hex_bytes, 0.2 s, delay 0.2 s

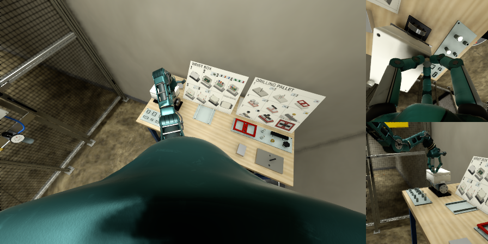R -86 675 548, 0 100 0, -40 0 -92, 14, tips 0 -15 151, 13 8 151, -14 8 152. Base. Camera 853, 0 89 45, 100 0 0

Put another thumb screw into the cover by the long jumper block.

800800800802790D29FFF8008207ED7E57EC7E08147F37ED800800800
